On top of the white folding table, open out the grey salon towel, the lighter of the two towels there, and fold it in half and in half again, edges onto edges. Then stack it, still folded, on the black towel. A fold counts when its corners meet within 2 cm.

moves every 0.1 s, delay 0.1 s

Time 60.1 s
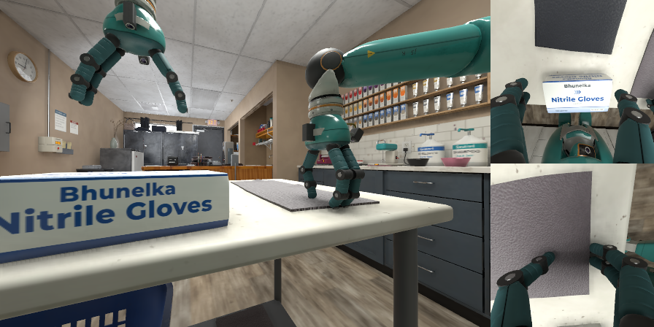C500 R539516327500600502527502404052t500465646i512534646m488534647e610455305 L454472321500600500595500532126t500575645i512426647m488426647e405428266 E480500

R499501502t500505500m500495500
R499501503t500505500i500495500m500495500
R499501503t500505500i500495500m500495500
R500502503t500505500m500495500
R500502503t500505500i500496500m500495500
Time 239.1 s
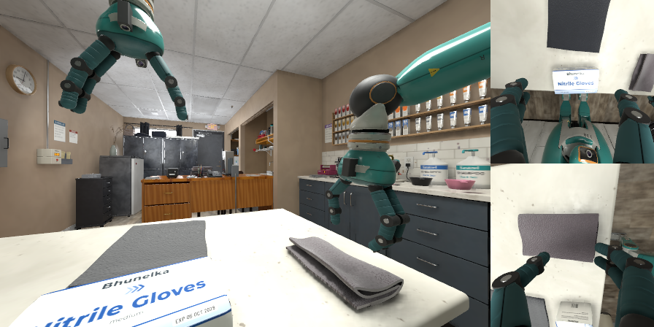C499 R549532328494599513534514407068t500457646i512542647m488542647e614450288 L452478317500600501594500534126t500575645i512426647m488426647e411450262 E480500

R500500499 L499496501499500500500e507492496
R500498500 L499497501e505494497
L500498501500500500500
L500501501499500500500
L500500500
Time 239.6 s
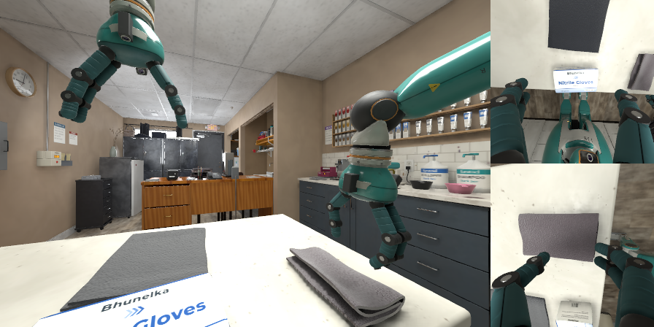C500 R551537325494599513533514407068t500457646i512542647m488542647e613449284 L454480315500600500594500533126t500575645i512426647m488426647e416450257 E480500

hold
hold
hold
R502503497503498501500t500492500i500509500m500509500 L489498494e489493491
R505508495507496503500t500483500i500517500m500517500 L477499487e476487481
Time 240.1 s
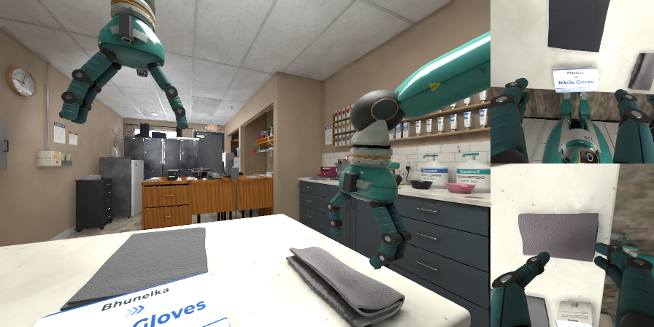C500 R551537325494599513533514407068t500457646i512542647m488542647e614449284 L454480316500600500594500533126t500575645i512426647m488426647e416450257 E480500

R507511491510494504500t500482500i500518500m500518500 L466499479e468483472
R508514489511492505500 L460499475e465482465
R509514489512491506500 L458498474501499499500e466485463
R509516488512492506500 L458500474e468496467
R509515489513492506500 L457499474e470502468
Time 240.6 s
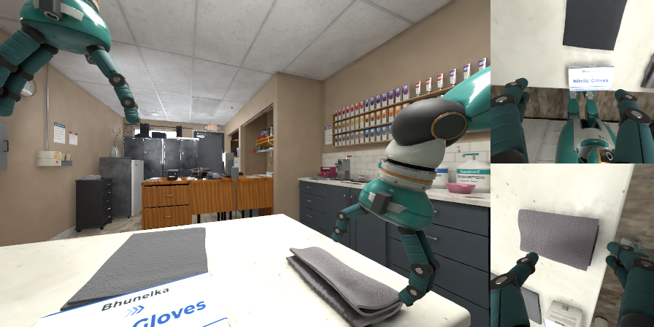C500 R554543321484594529542533416105t500438646i512560647m488561647e623454275 L436480305500600501594500533126t500575645i512426647m488426647e400442242 E480500

R509517489512492506500 L457500475e473503468
R508516489512491506500 L457499475
R507516490512492506500 L458499474
R504516493507495504500 L458499474
R502516496503497502500 L458500476
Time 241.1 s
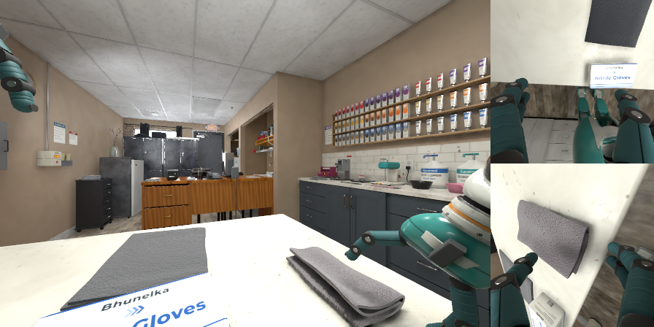C500 R558552315468583545548556432106t500438646i512561647m488561647e631459265 L412480291500600501594499534126t500575645i512426647m488426647e385444224 E480500

R501514499 L464500480
R501511500 L472500484
R500508500e498506506 L480499488
R500506500e500506503 L486499491
L493500495
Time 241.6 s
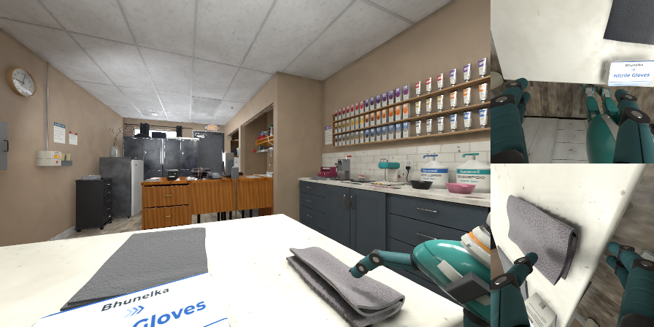C500 R558559314465581547549558435106t500438646i512561647m488561647e630461268 L395480280500600501594499534126t500575645i512426647m488426647e379447211 E480500

L498500499
hold
hold
hold
hold
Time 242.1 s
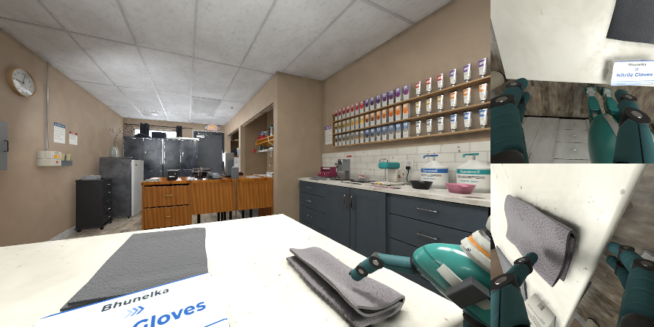C500 R558559314465581547549558435106t500438646i512561647m488561647e630462268 L393480279500600501594500534126t500575645i512426647m488426647e378447210 E480500

R500501500
R500503500
R500505500
R500505500
R500505500
R500505500
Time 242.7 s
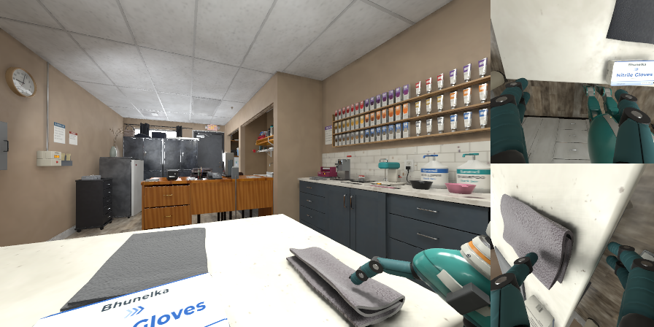C500 R559561314465581547549558435106t500438646i512561647m488561647e630463269 L393480279500600501594500534126t500575645i512426647m488426647e378447210 E480500

R500506500
R500506500
R500505500
R500505500
R500505500500501500500
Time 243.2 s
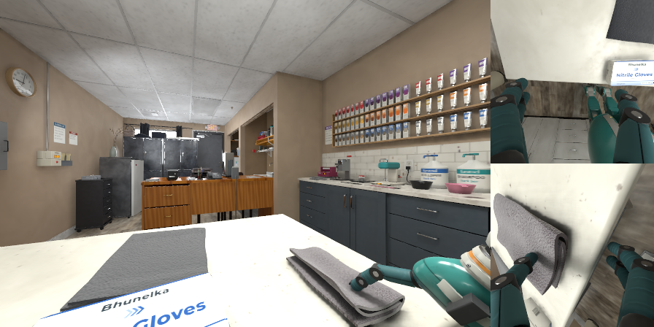C500 R559564314465581547549558435106t500438646i512561647m488561647e631467269 L393480279500600501594500534126t500575645i512426647m488426647e378447210 E480500

R500505500
R501506500t500501500
R501506500
R500499500
Rt500504500
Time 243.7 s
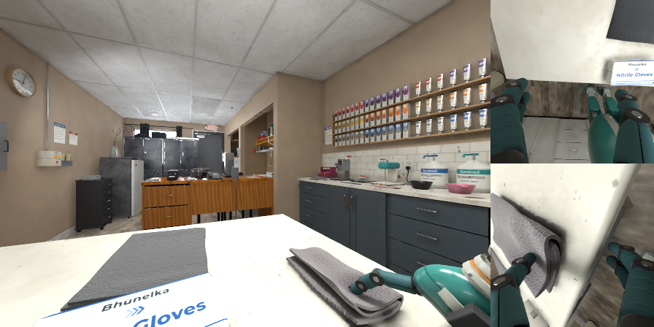C500 R559567314465581547549559435109t500435645i512561647m488561647e632470269 L393480279500600501594500534126t500575645i512426647m488426647e378447210 E480500

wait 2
Rt500504501
hold
R501500499t500507501i500495500m500496500
R502500496t500506501
R503501493499499500500i500495500m500496500
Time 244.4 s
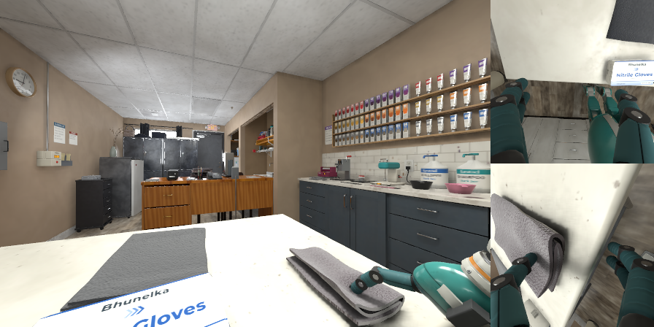C500 R559566314466581547549558435106t500438645i512560647m488561647e632470268 L393480279500600501594500534126t500575645i512426647m488426647e378447210 E480500

R504501490i500495500m500496500
R505502487499500500500t500500501i500495500m500496500e508505486 Le500500501
R505502486i500495500m500496500e509507484 Le500500500
R506502486t500501500i500495500m500496500e509506484 Le500499500
R506501486i500495500m500496500e507505483
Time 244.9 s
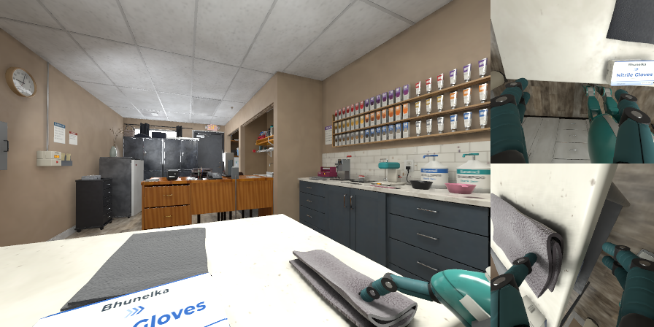C500 R560566309465582546549558435101t500436645i512552647m488554647e635470264 L393480279500600501594500534126t500575645i512426647m488426647e378447210 E480500

R505501487500501500500i500495500m500496500e507504485
R505500488i500495500m500496500e506504485
R505501490t500503501i500495500m500496500e506504486
R504501494i500495500m500495500e504503491
Ri500495500m500495500e502502496
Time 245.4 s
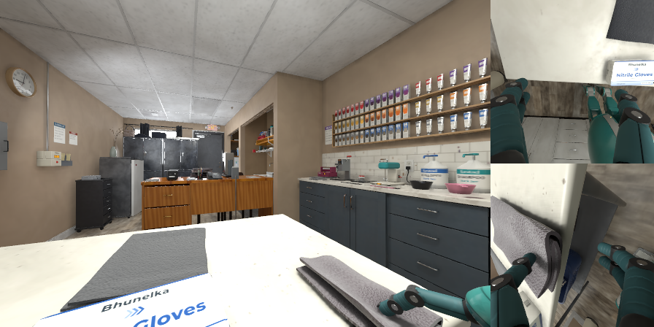C500 R563566302465581546549558435095t500435645i512545647m488549647e639472256 L393480279500600501594500534126t500575645i512426647m488426647e378447210 E480500

R500500499i500495500m500495500
Ri500495500m500495500
Ri500495500m500495500
Ri500495500m500495500
Ri500495500m500495500
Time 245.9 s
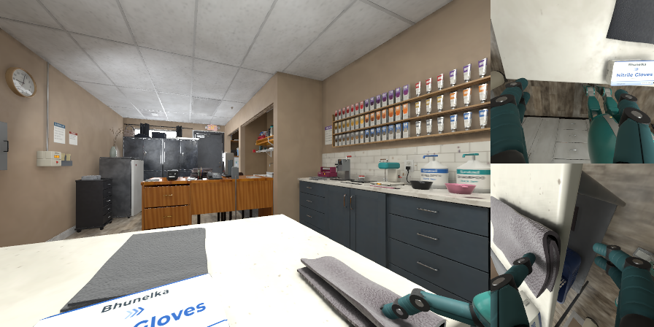C500 R563567301465581546549558435088t500435645i512538647m488542647e639473254 L393480279500600501594500534126t500575645i512426647m488426647e379447210 E480500

Ri500495500m500495500
Ri500495500m500495500
Ri500495500m500495500
Ri500495500m500495500
Ri500495500m500495500
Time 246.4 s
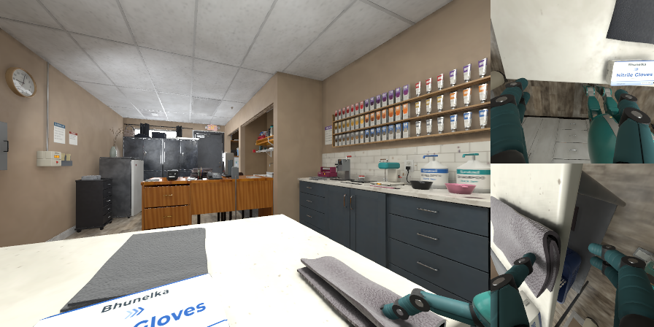C500 R563567301465581546549558435081t500435645i512531647m488535647e639473254 L393480279500600501594500534126t500575645i512426647m488426647e379447210 E480500

Ri500495500m500495500
Ri500495500m500495500
Ri500495500m500495500
Ri500495500m500494500
Ri500495500m500494500
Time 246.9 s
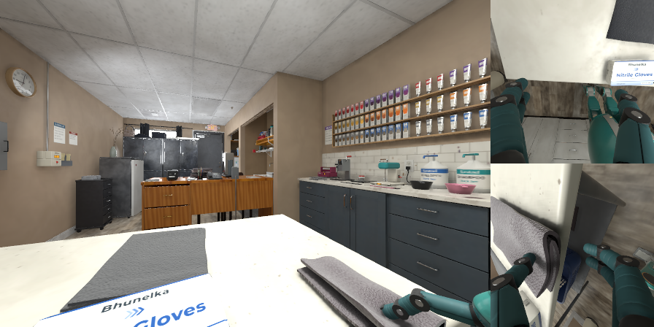C500 R563567301465581546549558435074t500435645i512524647m488528647e639473254 L393480279500600501594500534126t500575645i512426647m488426647e379447210 E480500

Ri500495500m500494500
Ri500495500m500494500
Ri500495500m500494500
Ri500495500m500494500
Ri500495500m500494500
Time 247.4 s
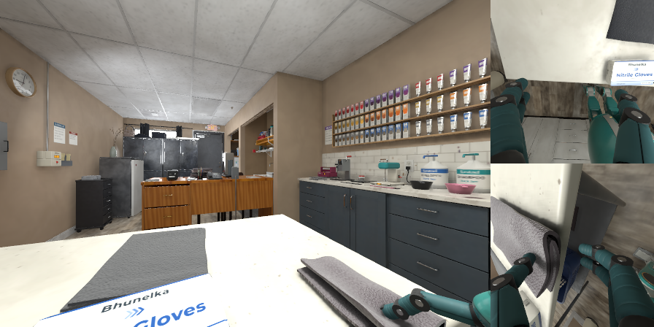C500 R563567301465581546549558435066t500435645i512517647m488519647e639473254 L393480279500600501594500534126t500575645i512426647m488426647e379447210 E480500

Ri500495500m500494500
Ri500495500m500494500
Ri500495500m500494500
Ri500495500m500494500
Ri500495500m500494500
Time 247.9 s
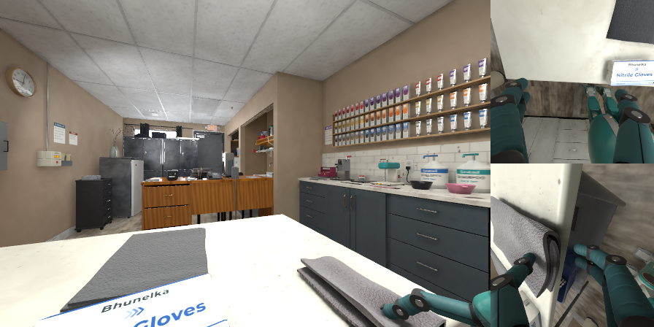C500 R563567301465581546549558435058t500435645i512510647m488511647e639473254 L393480279500600501594500534126t500575645i512426647m488426647e379447210 E480500

Ri500494500m500494500
Ri500494500m500494500
Ri500494500m500494500
Rt500516501i500498498m500497498
Rt500523501i500495497m500494497
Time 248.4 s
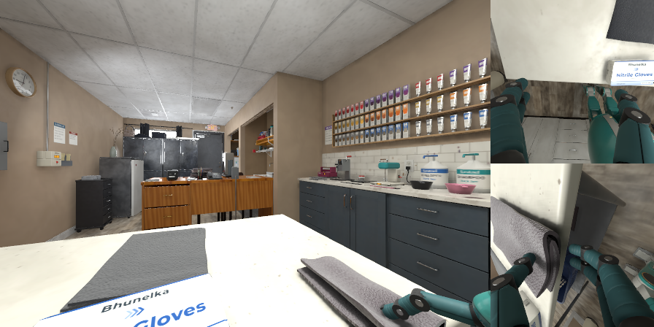C500 R563567301465581546549558435050t500435645i512502647m488502647e639473254 L393480279500600501594500534126t500575645i512426647m488426647e379447210 E480500

Rt500513501i500498499m500497499
Rt500515501i500494498m500494498
Rt500509501i500502501m500501501
Rt500516500i500498499m500497498
Rt500508500i500503501m500502501
Rt500514500i500497499m500497499
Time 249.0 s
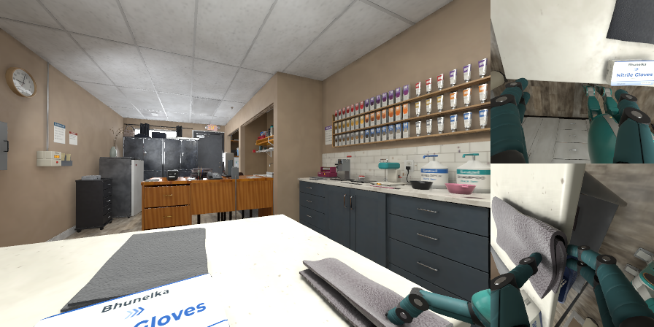C500 R563566302464581547549559435034t500446645i512498645m488496645e639473254 L393480279500600501594500534126t500575645i512426647m488426647e379447210 E480500

Rt500520500i500493497m500494497
Rt500523499i500491495m500491495
Rt500504501i500504503m500505503
Rt500508500i500503502m500504502
hold
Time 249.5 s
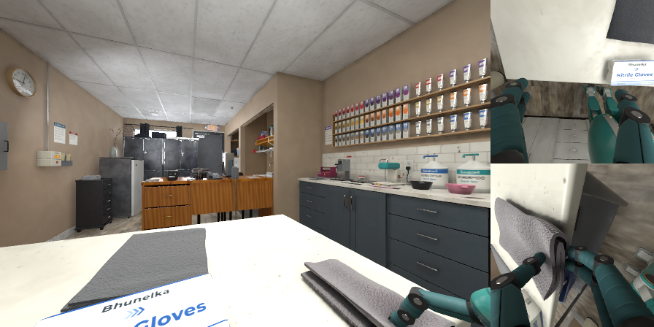C500 R563566302464581547548559436028t500450645i512495644m488494644e639473255 L393481279500600501594500534126t500575645i512426647m488426647e379447210 E480500

R502503499t500511500i500499499m500499499
Rt500512500i500498499m500498499
R502503499t500513500i500498499m500498499
R502502499t500514500i500497499m500497499
R502501499t500514500e501500498
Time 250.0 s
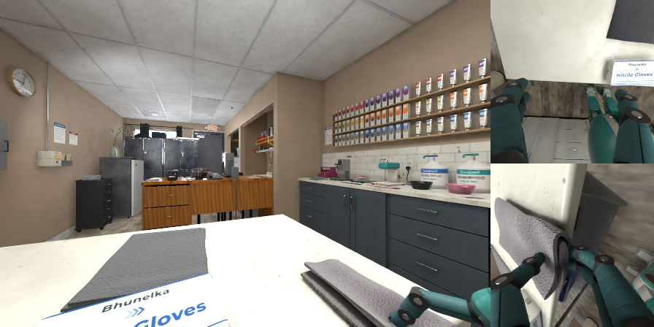C500 R563566302464581547548559436027t500451645i512495644m488495644e639473255 L393480279500600501594500534126t500575645i512426647m488426647e379447210 E480500

R502501499t500515500i500497499m500497499e501503497
R502501499t500515499i500497498m500497498e501502498
Rt500516499i500497498e501501498
R503501499t500512500i500499500m500500499
R502501500t500507500i500502501m500503501e500502499
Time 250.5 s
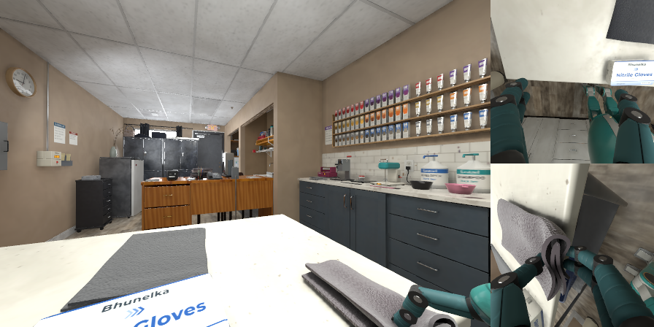C500 R563565302464581547549559436020t500455645i512493643m488492643e640473253 L393480279500600501594500534126t500575645i512426647m488426647e379447210 E480500

R502500500t500508500i500501501m500502501e501502497
R502500500t500509500e501503497
R502500500t500510500i500498499m500499500e501503497
Ri500497498m500498499
R502500500t500511499m500497499
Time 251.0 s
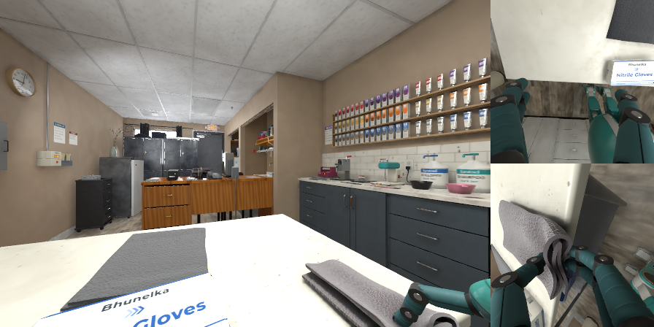C500 R562563302464581547549559435020t500457645i512495644m488495644e640474252 L393480279500600501594500534126t500575645i512426647m488426647e378447210 E480500

R501500500t500511499i500496498e501502498
R501499501t500512498i500496498m500496498e502504496
R501499501t500513498e501501498
R501493503498500499500t500510499i500497499m500498499e497491503
R499485506496501497500t500504500i500501500m500502501e495482508
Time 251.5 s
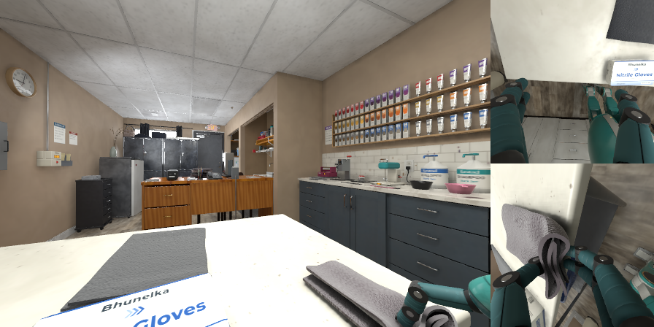C500 R563563302465581546549558435016t500461645i512494644m488493643e641474250 L393480279500600501594500534126t500575645i512426647m488426647e378447210 E480500

R497476509495501496500t500502500i500502501e492475510
R496469512494500495500t500503500i500501501e491477508
R495467514493500495500i500499500e492482508
R494469515493500495500t500505499i500498499m500499499e491486511
R493468518493500496500t500505499i500497498m500498499e489483514
